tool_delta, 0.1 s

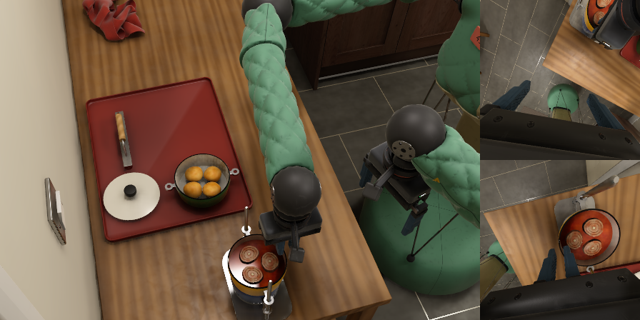R 94 1010 519, -1 100 0, -96 -1 -27, 16. L 269 865 532, 0 100 0, -52 0 86, 110. Camera 1153, 0 81 59, 100 0 0

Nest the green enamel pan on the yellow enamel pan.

R496500473 L500500500
